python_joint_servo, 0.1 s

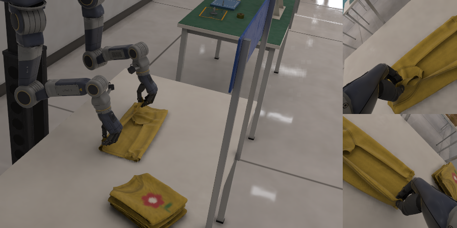R joints 25 4 -31 103 2 -88 0, 399 -170 46, -32 -4 -95, 94 10 -32, 0, tips 13 41 123, 20 53 126, 4 52 126, -12 47 121, -28 49 109. L joints 5 8 -21 105 -3 -96 22, 400 124 76, -33 -5 -94, -94 -9 33, 0, tips 16 -43 122, 22 -57 126, 3 -53 124, -12 -49 122, -28 -51 110. Torso joints 654. Base. Camera 1128 -1479 1051, -29 81 -50, 91 40 11
right.servo_j([0.440, 0.066, -0.543, 1.802, 0.030, -1.539, 0.002])
right.gripper.move(0.000)
right.move_thumb(0.013, 0.041, 0.123)
right.move_index(0.020, 0.053, 0.126)
right.move_middle(0.004, 0.052, 0.126)
right.move_ring(-0.012, 0.047, 0.121)
right.move_little(-0.028, 0.049, 0.109)
left.servo_j([0.091, 0.138, -0.374, 1.837, -0.052, -1.676, 0.376])
left.gripper.move(0.000)
left.move_thumb(0.016, -0.043, 0.122)
left.move_index(0.022, -0.057, 0.126)
left.move_middle(0.003, -0.053, 0.124)
left.move_ring(-0.012, -0.049, 0.122)
left.move_little(-0.028, -0.051, 0.110)
torso.move(0.654)
base.move(0.000, 0.000, 0.000)

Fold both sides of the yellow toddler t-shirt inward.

right.servo_j([0.425, 0.117, -0.549, 1.752, 0.050, -1.576, 0.027])
right.move_thumb(0.019, 0.068, 0.110)
right.move_index(0.020, 0.035, 0.118)
right.move_middle(0.005, 0.042, 0.121)
right.move_ring(-0.012, 0.048, 0.121)
right.move_little(-0.027, 0.049, 0.109)
left.servo_j([0.093, 0.184, -0.365, 1.765, -0.019, -1.679, 0.377])
left.move_thumb(0.019, -0.067, 0.110)
left.move_index(0.020, -0.038, 0.118)
left.move_middle(0.005, -0.047, 0.121)
